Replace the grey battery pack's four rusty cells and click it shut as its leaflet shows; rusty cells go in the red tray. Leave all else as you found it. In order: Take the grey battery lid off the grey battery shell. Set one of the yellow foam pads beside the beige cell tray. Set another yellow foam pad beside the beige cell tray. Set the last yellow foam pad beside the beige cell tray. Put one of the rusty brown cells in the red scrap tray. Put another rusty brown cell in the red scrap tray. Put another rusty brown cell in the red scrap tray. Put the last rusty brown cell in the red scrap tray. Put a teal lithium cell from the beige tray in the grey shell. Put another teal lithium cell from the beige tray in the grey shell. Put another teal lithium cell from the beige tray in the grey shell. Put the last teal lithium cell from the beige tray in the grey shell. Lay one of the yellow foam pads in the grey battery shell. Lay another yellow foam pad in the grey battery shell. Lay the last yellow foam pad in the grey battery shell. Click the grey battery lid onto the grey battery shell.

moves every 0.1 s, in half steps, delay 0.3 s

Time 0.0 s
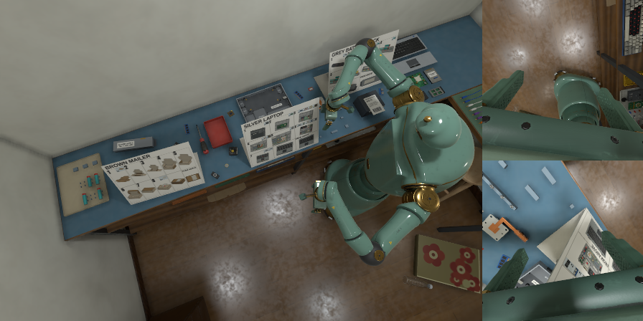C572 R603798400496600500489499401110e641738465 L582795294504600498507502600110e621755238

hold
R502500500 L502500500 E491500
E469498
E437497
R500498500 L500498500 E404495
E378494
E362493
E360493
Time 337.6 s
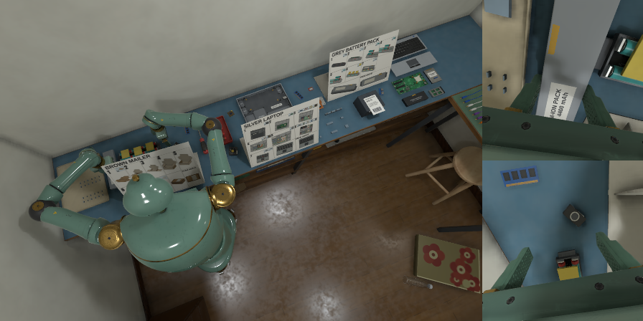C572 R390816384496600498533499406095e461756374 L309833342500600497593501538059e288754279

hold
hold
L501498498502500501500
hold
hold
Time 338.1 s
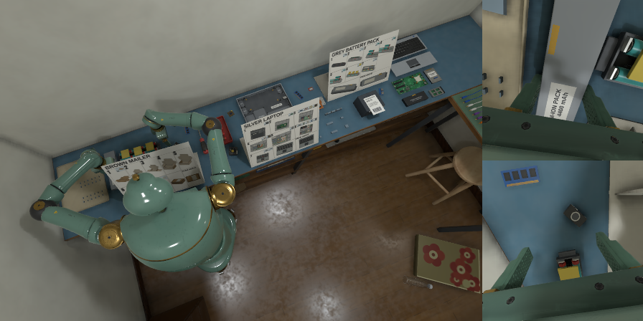C572 R390816384496600498533499406095e461756374 L309835342500600497593501538059e288755279

L502500501500500500514
L502500501500500500511
hold
hold
L501496498
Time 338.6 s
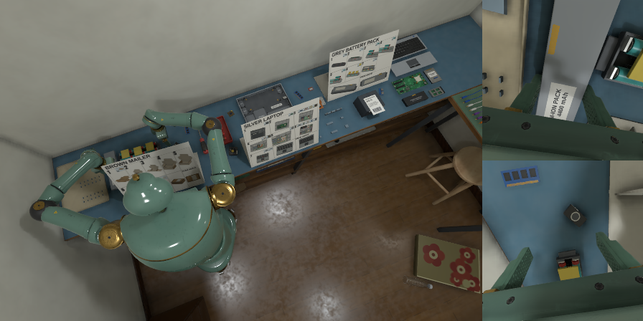C572 R390816384496600498533499406095e461756374 L309835342500600497593501538070e288755280

L500486500
L501474503
L500464506500504500500
L497462512500508500500
L495472524500518500500
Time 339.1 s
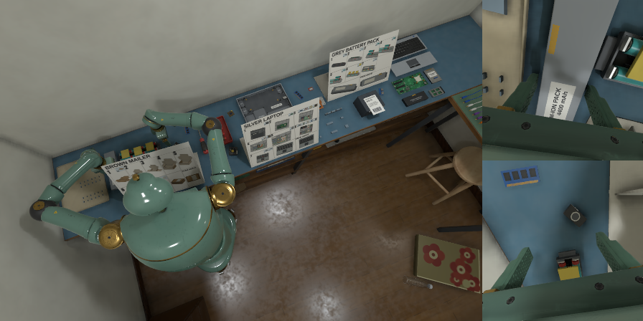C572 R390816384496600498533499406095e461756374 L309832343500600497593501538070e288754279

L493484529497528501500
L492488531497534501500
L494490532500534500500
L498492527500534500500
L503496520499534502504
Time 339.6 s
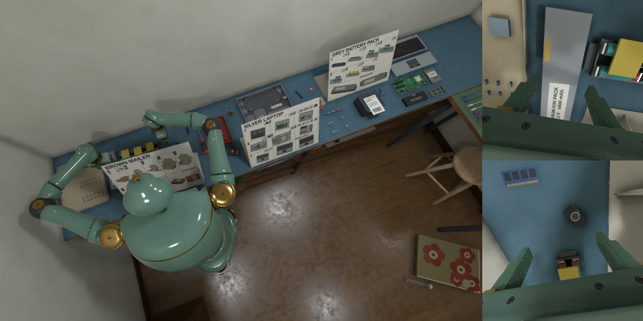C572 R390816384496600498533499406095e461756374 L307825349499600496598502518070e290752284

L509496516500534500500
L510498513500532500500
L513500511500532500500
L516500508500534500500
L517500507502534501500
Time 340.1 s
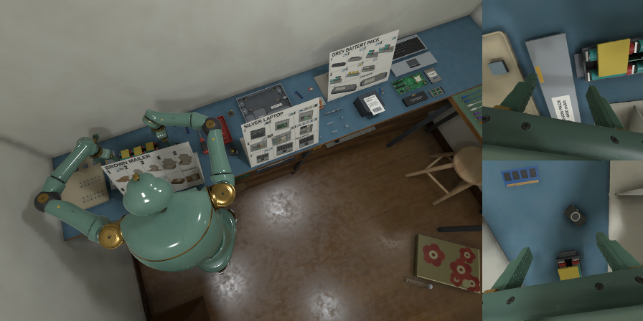C572 R390816384496600498533499406095e461756374 L307824355498600496599501488074e292754289

L517502507502532501504
L519500507500532500500
L519500507500534500500
L517500507500534500500e506500511
L515500506500534500500
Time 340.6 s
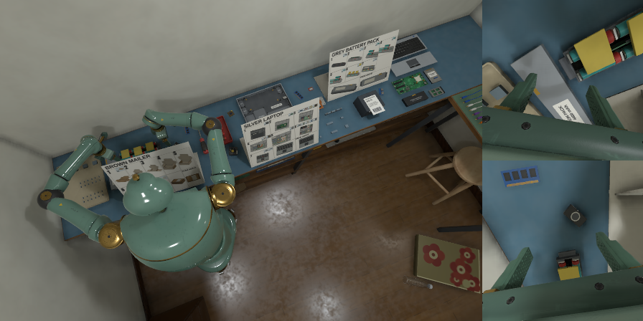C572 R390816384496600498533499406095e461756374 L312824359497600497589502454078e293756292

L515500506500532500500
L517502507500532500500
L516502508500534500500
L516502508500534500500
L518502509502532501500
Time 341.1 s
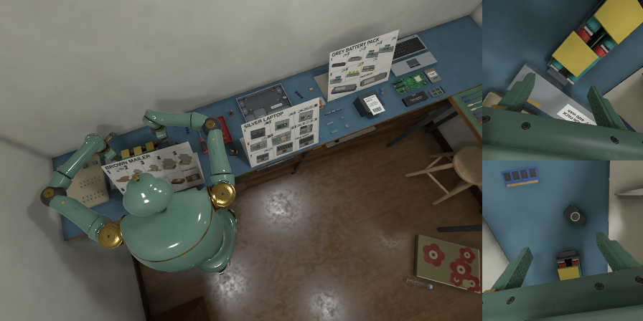C572 R390816384496600498533499406095e461756373 L316825361496600498572502430078e295757295

L520502510502532501500
L520502508500534500500
L519504507500530500500
L517504507500518500500
L515502506
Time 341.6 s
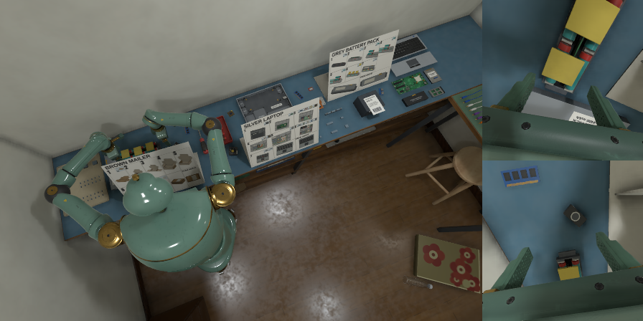C572 R390816384496600498533499406095e461756373 L321826365496600500543502410078e297759298

L510500502
L504500500
hold
hold
L501502498
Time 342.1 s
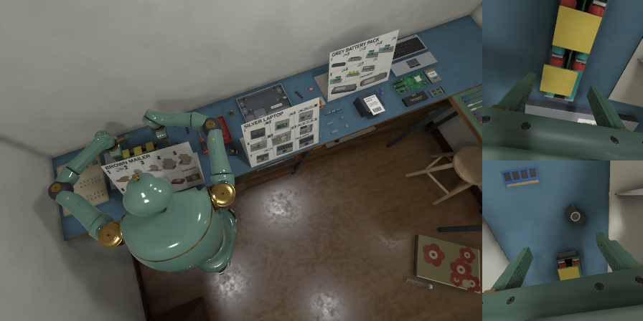C572 R390816384496600498533499406095e461756373 L324827367496600500535502406078e298760300

L499504497
L499508497
L501512498
L501516498
L501514498
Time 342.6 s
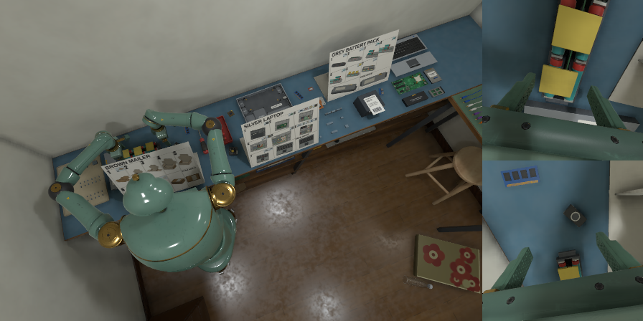C572 R390816384496600498533499406095e461756373 L324828366496600500535502406078e298761300

L500510500
L503506499
L503502499
L501500498
L501500498500500500497
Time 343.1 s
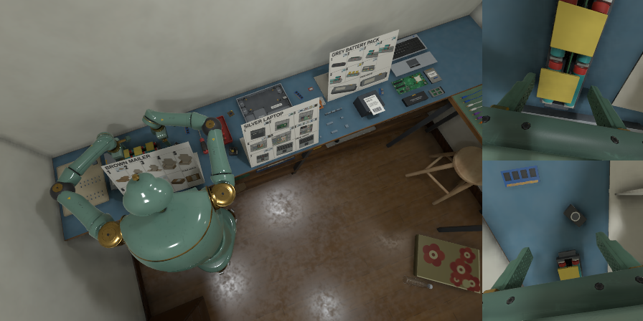C572 R390816384496600498533499406095e461756373 L324832366496600500535502406078e298763301

L501500498500500500496
L500498500500500500497
hold
L501498498500500500497
hold
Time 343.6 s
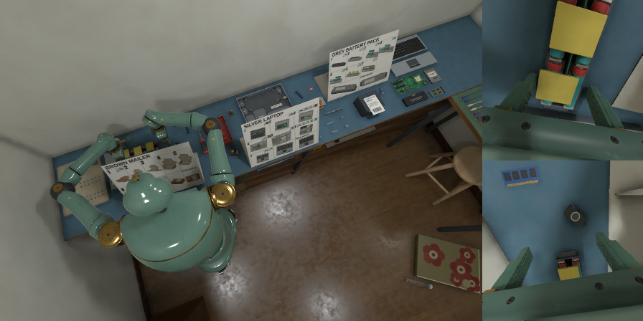C572 R390816384496600498533499406095e461756373 L324832366496600500535502406072e298763301

L501498498500500500497
hold
L500500500500500500497
hold
L501498498500500500497
